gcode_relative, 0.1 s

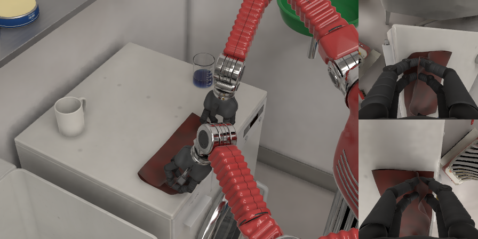R 347 -386 876, 8 -8 -99, -70 70 -12, 0, tips 18 -4 147, 18 7 147, -18 8 147, -18 -7 147. L 505 -216 882, 32 -32 -89, 63 -63 45, 0, tips 18 7 144, 18 -3 142, -18 -7 144, -18 7 143. Camera 745 720 1973, -19 -72 -67, -97 24 1

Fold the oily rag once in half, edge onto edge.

T1 G91 G1 X-0.3 Y-0.1 Z-0.7 A0.0 B0.0 C0.0 S0.2
T2 G91 G1 X0.1 Y0.3 Z-0.9
